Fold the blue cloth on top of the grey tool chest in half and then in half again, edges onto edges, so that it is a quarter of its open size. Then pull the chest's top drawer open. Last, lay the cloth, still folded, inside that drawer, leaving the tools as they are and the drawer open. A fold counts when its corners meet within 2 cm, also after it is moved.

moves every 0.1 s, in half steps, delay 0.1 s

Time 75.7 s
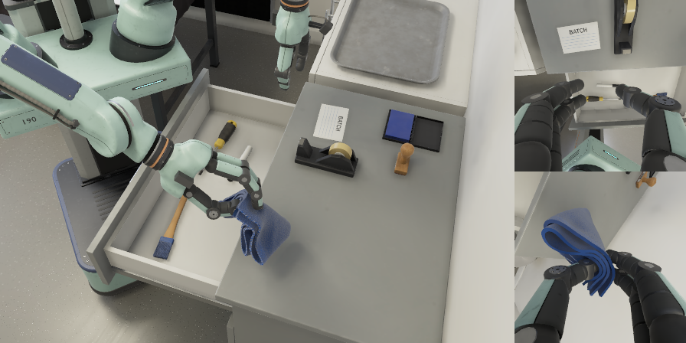C552 R494692385580557484559426532001t500492676i515515679m485515678e364607418 L518691479500600500467500406052t500538676i515463678m485463678e478576544

hold
hold
hold
hold
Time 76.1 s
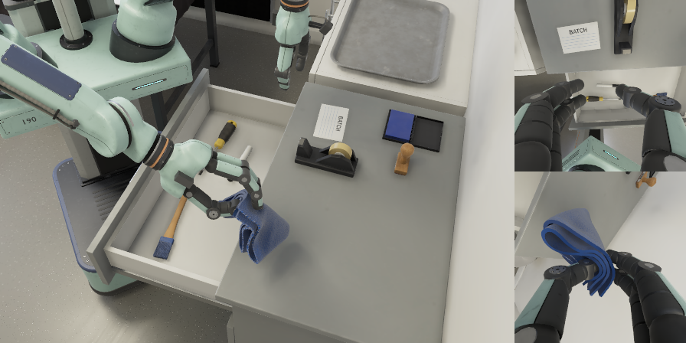C552 R494692385580557484559426532001t500492676i515515679m485515678e364607418 L518691479500600500467500406052t500538676i515463678m485463678e478576544

hold
hold
hold
hold
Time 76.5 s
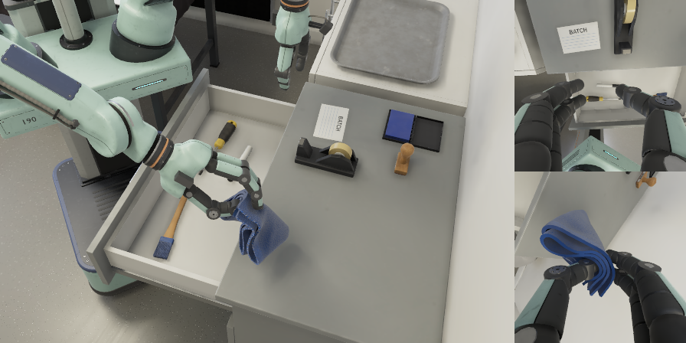C552 R494692385580557484559426532001t500492676i515515679m485515678e364607418 L518691479500600500467500406052t500538676i515463678m485463678e478576544

hold
hold
hold
hold
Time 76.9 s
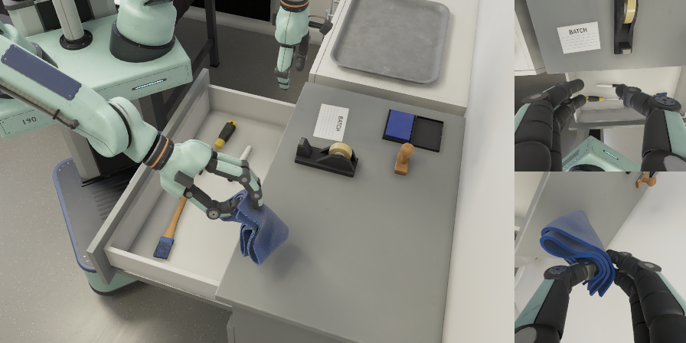C552 R494692385580557484559426532001t500492676i515515679m485515678e364607418 L518691479500600500467500406052t500538676i515463678m485463678e478576544

hold
hold
hold
hold
